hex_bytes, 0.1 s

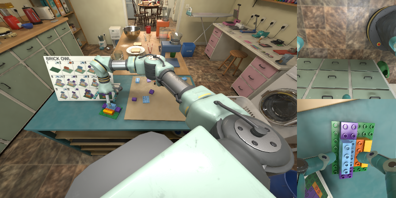R -247 506 396, -3 97 -23, -69 -18 -70, 95, tips 0 -28 147, 24 14 147, -95 55 130. L -538 337 -20, 0 100 0, 85 0 53, 142, tips 0 82 147, 71 -41 147, -71 -41 147. Base. Head -32 50. Camera 1432, 0 77 64, 100 0 0

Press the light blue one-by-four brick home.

8048067FE831805736547800800800800800800800800800800800800800800800000800800800800800800800800800800800800800800
